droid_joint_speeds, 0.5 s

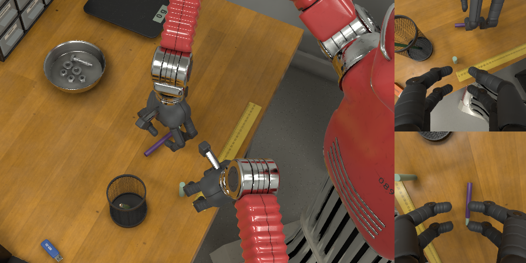R joints -35 129 26 128 -81 51 -60, 415 -286 61, 6 4 -100, 47 -88 -1, 23, tips 18 -20 130, 18 19 131, -18 19 131, -18 -20 131. L joints 89 16 -83 120 -109 74 -57, 387 -117 110, 15 -44 -88, -95 -32 0, 26, tips 18 21 147, 18 -21 147, -18 -21 147, -18 21 147. Torso joints 354. Camera 643 386 1257, -21 -47 -86, -94 34 4

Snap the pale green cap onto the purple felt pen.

[-0.15, 0.03, -0.05, -0.11, -0.02, -0.03, -0.02, 0.82, 0.000, 0.000, 0.000, 0.000, 0.000, 0.000, 0.000, 0.000, 0.000, 0.000, 0.000, 0.000, -0.06, -0.15, -0.06, -0.30, -0.02, -0.10, -0.19, 0.79, 0.000, 0.000, 0.000, 0.000, 0.000, 0.000, 0.000, 0.000, 0.000, 0.000, 0.000, 0.000, 0.000]
